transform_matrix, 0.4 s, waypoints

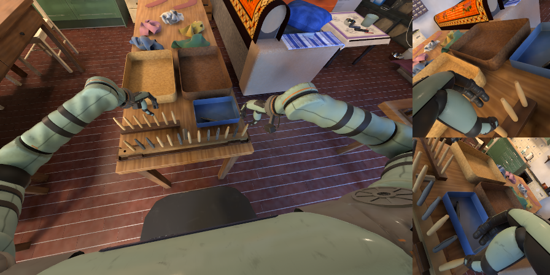R 405 -227 166, 0 0 -100, 90 45 0, 26, tips 13 20 104, 20 59 106, 5 58 105. L 527 134 134, -11 -24 -96, -95 32 3, 26, tips 13 -21 104, 20 -59 106, 5 -59 106. Base. Camera 135 -12 594, 45 -9 -89, -16 -99 2
right matrix: -0.446 0.895 0.001 0.405 0.895 0.446 0.004 -0.227 0.003 0.003 -1.000 0.166; gripper: 0.026; thumb: 0.013 0.020 0.104; index: 0.020 0.059 0.106; middle: 0.005 0.058 0.105
left matrix: -0.301 -0.947 -0.113 0.527 -0.915 0.320 -0.244 0.134 0.267 0.030 -0.963 0.134; gripper: 0.026; thumb: 0.013 -0.021 0.104; index: 0.020 -0.059 0.106; middle: 0.005 -0.059 0.106
base: 0.000 0.000 0.000

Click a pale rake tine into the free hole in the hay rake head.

right matrix: -0.446 0.895 0.002 0.405 0.895 0.446 0.004 -0.226 0.003 0.003 -1.000 0.166; thumb: 0.013 0.021 0.104; middle: 0.005 0.059 0.105
left matrix: -0.426 -0.905 -0.010 0.527 -0.904 0.426 -0.024 0.293 0.026 -0.001 -1.000 0.135; middle: 0.006 -0.059 0.105
